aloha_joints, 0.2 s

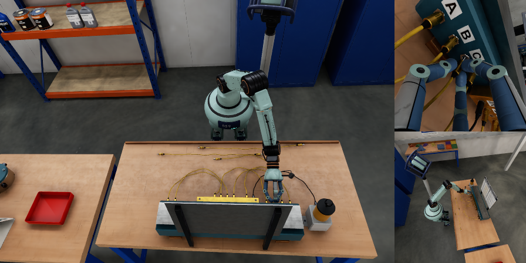R joints -25 40 106 38 -41 38, 644 209 66, 89 0 -46, 23 -86 45, 10, tips 0 -14 147, 9 5 146, -12 8 147. Torso joints 280. Base. Camera 1204 -18 1310, -62 -11 -78, -6 99 -10
[-0.436, 0.707, 1.841, 0.660, -0.713, 0.670, 0.07, 0.000, -0.014, 0.147, 0.009, 0.005, 0.146, -0.012, 0.008, 0.147, 0.280, 0.000, 0.000, 0.000]

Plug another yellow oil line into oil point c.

[-0.435, 0.708, 1.839, 0.657, -0.712, 0.671, 0.00, 0.000, -0.012, 0.146, 0.008, 0.004, 0.145, -0.008, 0.005, 0.145, 0.280, 0.000, 0.000, 0.000]
